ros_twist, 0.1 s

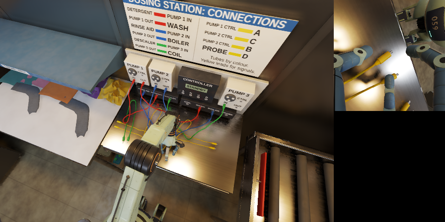R 404 -40 941, -60 -13 -79, -57 77 30, 60, tips 0 -38 147, 33 19 147, -33 19 147. Base. Camera 199 -141 1909, 44 20 -88, 38 -93 -2

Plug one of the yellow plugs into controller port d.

twist: {linear: {x: -0.007, y: -0.001, z: -0.005}, angular: {x: 0.00, y: 0.34, z: 0.05}}
gripper: {position: 0.060}
thumb: {thumb_x: 0.000, thumb_y: 0.000, thumb_z: 0.000}
index: {index_x: 0.000, index_y: 0.000, index_z: 0.000}
middle: {middle_x: 0.000, middle_y: 0.000, middle_z: 0.000}
cmd_vel: {linear: {x: 0.000, y: 0.000}, angular: {z: 0.00}}
